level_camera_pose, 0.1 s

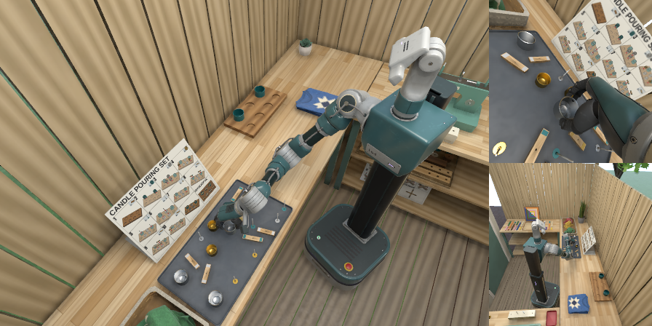R -129 1098 532, 1 100 -1, -99 1 16, 46, tips 15 16 124, 24 76 126, 6 76 125, -10 41 58, -21 40 52. Base. Camera 1187, -5 79 61, 100 6 0
R468774383501600499401501516046t500500500i500500500m500500500r500500500l500500500 B500500500

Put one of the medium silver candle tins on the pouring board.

R470767391501600499401501517031t501508499i500496499m500496499l500501499
